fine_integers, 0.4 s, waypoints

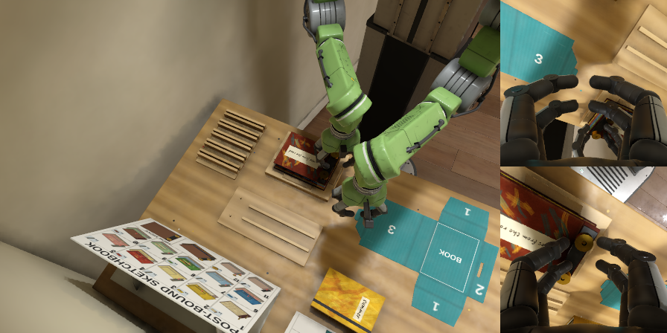R 312 36 70, 0 -1 -100, -67 74 0, 35, tips 19 -25 147, 18 25 147, -18 25 147, -18 -25 147. L 416 166 118, 0 0 -100, 61 -79 0, 12, tips 18 14 131, 18 -14 131, -18 -14 131, -18 14 131. Base. Camera 779 252 1014, -28 -36 -89, -66 75 -9
31217,3625,7033,11209,-29296,109,3468,1858,-2543,14690,1842,2525,14694,-1842,2507,14711,-1842,-2510,14679,41613,16574,11778,-29702,-10135,-19,1207,1840,1387,13070,1842,-1420,13080,-1842,-1404,13083,-1842,1432,13071,0,0,0

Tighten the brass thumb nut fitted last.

30054,4217,7053,21259,-23058,77,3456,1857,-2540,14695,1842,2512,14699,-1842,2516,14706,-1842,-2465,14681,41602,16567,11786,-29701,-10134,-19,1183,1840,1414,13070,1842,-1463,13103,-1842,-1428,13074,-1842,1421,13077,-3,4,4
